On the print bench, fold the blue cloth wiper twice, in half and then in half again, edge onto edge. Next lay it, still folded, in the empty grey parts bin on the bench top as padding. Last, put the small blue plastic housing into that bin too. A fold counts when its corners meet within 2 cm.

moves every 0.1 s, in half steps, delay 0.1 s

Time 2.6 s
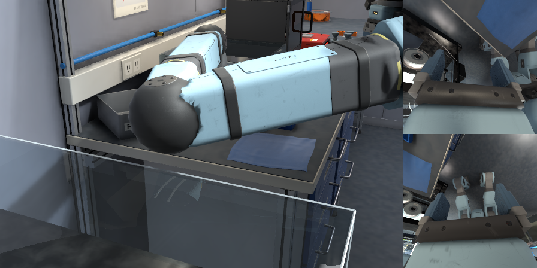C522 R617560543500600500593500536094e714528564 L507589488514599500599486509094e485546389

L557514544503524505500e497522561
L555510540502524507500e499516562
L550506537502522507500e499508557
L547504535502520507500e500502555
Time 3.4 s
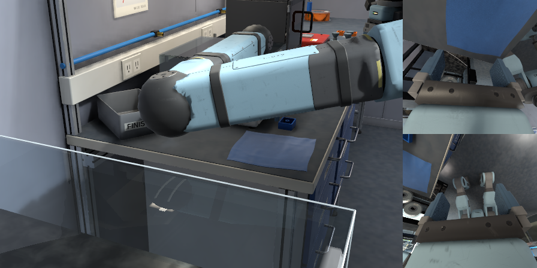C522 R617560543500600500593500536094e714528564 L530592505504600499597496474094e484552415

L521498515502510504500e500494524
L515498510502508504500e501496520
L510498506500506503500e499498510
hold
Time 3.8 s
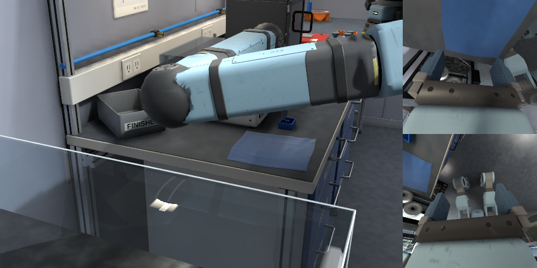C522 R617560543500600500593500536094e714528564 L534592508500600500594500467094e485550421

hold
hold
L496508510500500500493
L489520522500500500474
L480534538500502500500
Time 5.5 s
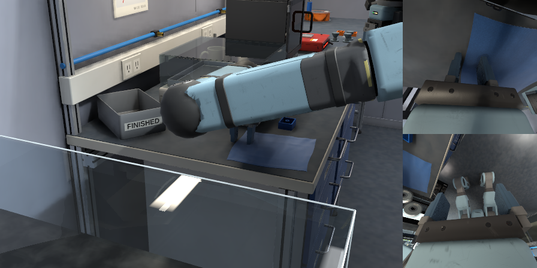C522 R617560543500600500593500536094e714528564 L524619530500600500593500464034e491561436

hold
L501504498500500500489
L504504498500500500479
L504504498
L504504498500500500494
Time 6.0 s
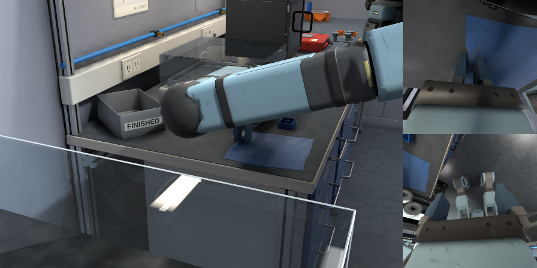C522 R617560543500600500593500536094e714528564 L525619530500600500593500464013e491562436

L507504498500500500494
L507504498
L505504497
L505502497500500503500
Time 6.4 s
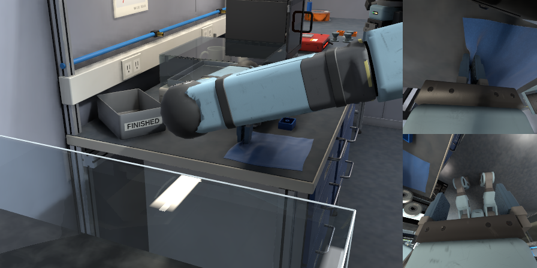C522 R617560543500600500593500536094e714528564 L526619529500600500593500464008e491562436

L510494495503500508500
L514484493508500518500
L525474490512500532500
L539468486516500540500
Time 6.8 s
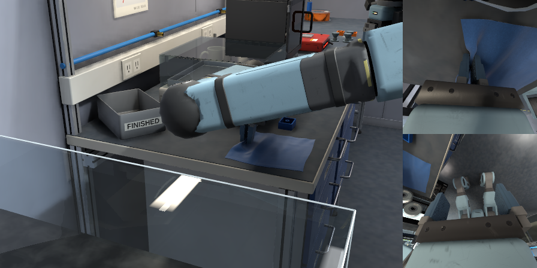C522 R617560543500600500593500536094e714528564 L528617528493600503593508464008e490561436

L550474482516502546500
L556482477518500547500
L562488474517500541500
L565494474514500536500
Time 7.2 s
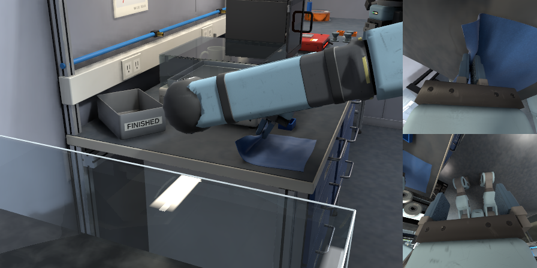C522 R617560543500600500593500536094e714528564 L538611524460590516584543467008e492561441

L566500475511500530500
L563504475509500523500e531520550
L559508477507500517500
L554512480504500511500
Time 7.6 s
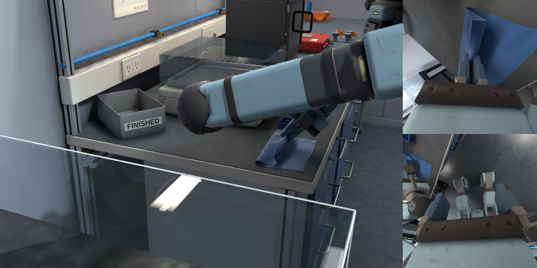C522 R617560543500600500593500536094e714528564 L551611519442578523573563471008e498566451

L543512484502500507500
L529510488502500504500e515498526
L515506492e507488519
hold
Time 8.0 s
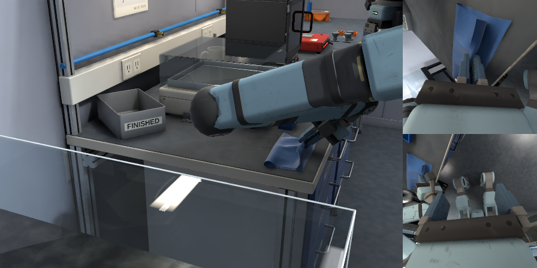C522 R617560543500600500593500535094e714528564 L563613515436572526567570474008e503569458

hold
hold
hold
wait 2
L504504498497500495500
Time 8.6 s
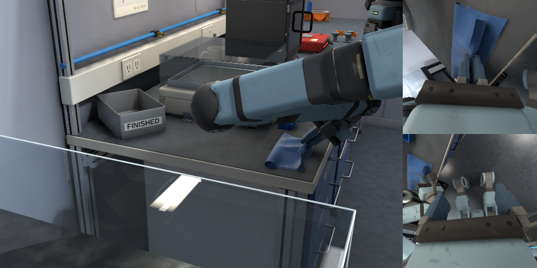C522 R617560543500600500593500536094e714528564 L563613514436572526567569474008e503569459

L511508496495500490500
L512508495495500488500
L511508496495500485506
L505504497493500478500
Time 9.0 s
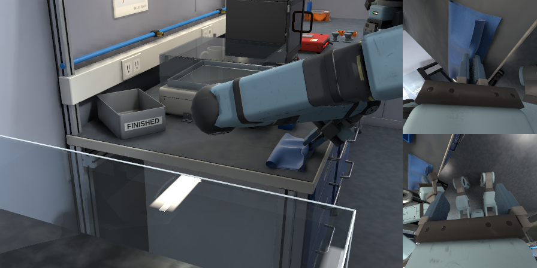C522 R617560543500600500593500536094e714528564 L565615514439576524570565472008e504570458

L501500498488500468515
L500498500481500457500
L499498502479500448503
L496502502479500445500
